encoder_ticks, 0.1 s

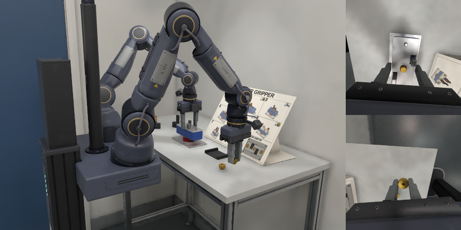R joints 22 14 -1 118 -27 44 -102, 353 -354 929, 0 0 -100, -99 -16 0, 24. L joints -11 39 16 103 -36 54 -40, 436 60 933, 0 0 -100, 100 1 0, 59. Torso joints 530. Base. Camera -314 -1079 1326, 49 84 -24, 87 -50 0
2294,2209,2041,3386,1742,2546,882,24,1926,2497,2235,3214,1636,2664,1596,59,530,0,0,2048

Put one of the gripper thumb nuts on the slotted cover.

2294,2208,2041,3386,1743,2547,882,0,1926,2498,2234,3215,1636,2662,1596,70,530,0,0,2048
